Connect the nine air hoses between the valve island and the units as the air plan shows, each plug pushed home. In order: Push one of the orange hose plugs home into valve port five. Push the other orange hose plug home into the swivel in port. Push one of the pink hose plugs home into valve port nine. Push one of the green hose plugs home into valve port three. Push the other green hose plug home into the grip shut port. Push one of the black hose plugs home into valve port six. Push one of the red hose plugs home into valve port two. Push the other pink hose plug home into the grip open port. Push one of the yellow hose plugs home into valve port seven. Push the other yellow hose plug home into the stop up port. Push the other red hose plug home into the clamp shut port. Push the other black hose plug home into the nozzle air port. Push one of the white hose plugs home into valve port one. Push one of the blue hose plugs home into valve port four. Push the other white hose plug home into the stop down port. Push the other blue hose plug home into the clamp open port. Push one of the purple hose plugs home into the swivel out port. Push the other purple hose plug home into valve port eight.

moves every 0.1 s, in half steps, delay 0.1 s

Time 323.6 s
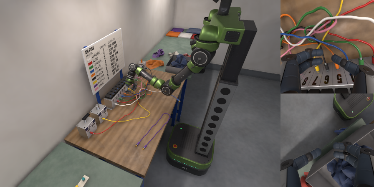C538 R662717669509598485413500450027t500478629i512521631m488521630e637696590 L475722540508599506425511435019t500518630i512482631m488482630e552686498

L672500551499586506500
L672498551499586506500
L669500550501586506500
L667500548501586506500
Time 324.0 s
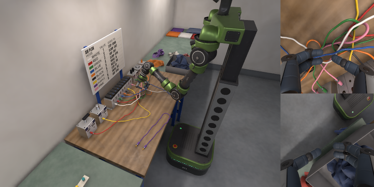C538 R662717669509599485413500450027t500478629i512521631m488521630e637696590 L502722549507600501403507477019t500518630i512482631m488482630e570694492

L667502548503586506500
L667502550502586504500
L670502552502586504500
L670502554504586503500
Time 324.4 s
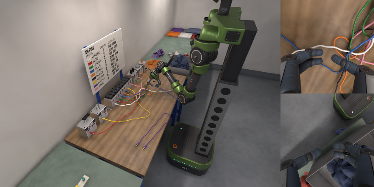C538 R662717669509599485413500450027t500478629i512521631m488521630e637696590 L529722557502600498403503524019t500518630i512482631m488482630e583697483

L672500553506586503500
L672500553506584503500
L668500552508580501500
L657506549508572501500
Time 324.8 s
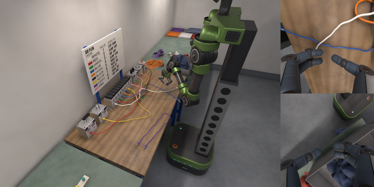C538 R662717669509599485413500450027t500478629i512521631m488521630e637696590 L556722566498600500425499566019t500518630i512482631m488482630e588698476

L626524539506558499500
L590542527504544500500
L552550516502526498500
L525548507502514498500
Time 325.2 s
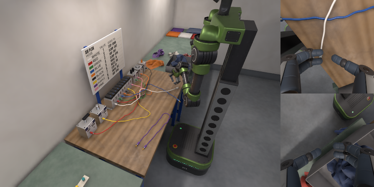C538 R662717669509599485413500450027t500478629i512521631m488521630e637696590 L577725573497600503453496588019t500518630i512482631m488482630e589698474

L510532501
hold
hold
hold
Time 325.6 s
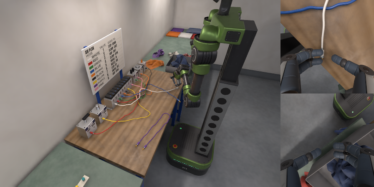C538 R662717669509599485413500450027t500478629i512521631m488521630e637696590 L580731574498600504458496591019t500518630i512482631m488482630e589698472

hold
L513522494500496500500t500504500i500497500m500497501
L525542491500492500500
L531558488500490500500i500497500m500497500
L529556488500492500500
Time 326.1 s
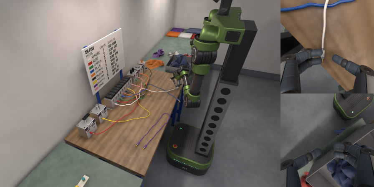C538 R662717669509599485413500450027t500478629i512521631m488521630e637696590 L582734574499600504457496590023t500521630i512481631m488481631e589698472

L521548493500494500500
L514538496
hold
L502512498
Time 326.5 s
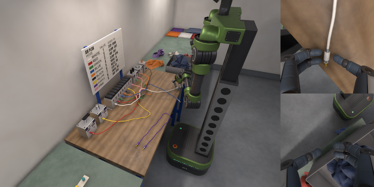C538 R662717669509599485413500450027t500478629i512521631m488521630e637696590 L586742573498600503453496588026t500522630i512479631m488479630e589698470

hold
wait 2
L501506496t500496501i500504501m500504501
hold
L501504496i500504501m500504501
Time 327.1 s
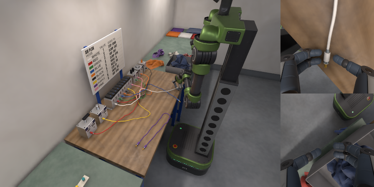C538 R662717669509599485413500450027t500478629i512521631m488521630e637696590 L586743573498600504453496588025t500522629i512480630m488480630e589698470

Lt500495500i500505500m500505500
Lt500495500i500505500m500505500
Lt500495500i500505500m500505500
Lt500496500i500505500m500505500
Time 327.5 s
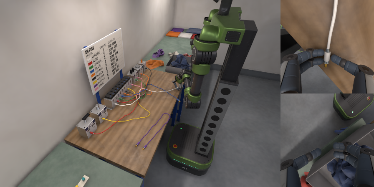C538 R662717669509599485413500450027t500478629i512521631m488521630e637696590 L586743573498600504453496588014t500516629i512485630m488485630e589698470

Lt500500501i500501500m500501500
L500494496t500495497i500503498m500504498
L500474496t500490493i500507495m500507495
L498434498502498500500t500486490i500510494m500510494
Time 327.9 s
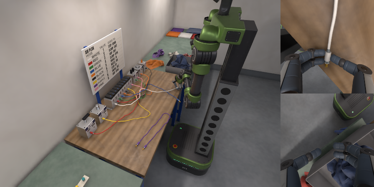C538 R662717669509599485413500450027t500478629i512521631m488521630e637696590 L586743573498600504453496588011t500515629i512487631m488487631e589698470

L496382502510496499500
L483360494512490501500t500488493i500510495m500511495
L458368473508484501500t500489494i500511495
L427402446502472500500
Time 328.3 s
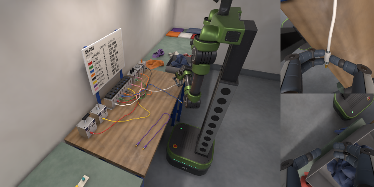C538 R662717669509599485413500450027t500478629i512521631m488521630e637696590 L585729573499600507451493587008t500512627i512488630m488488630e589698471

L396444422494462501500i500511494m500511494
L374474409492452501500
L361490402490446501500
L355498401494442501500
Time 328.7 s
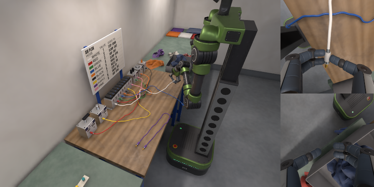C538 R662717669509599485413500450027t500478629i512521631m488521630e637696590 L571716564497600507436493577008t500512627i512488630m488488630e590698468

L353500401496440502500
L351502401498438502500
L353500401499438504500
L353500401499436506500
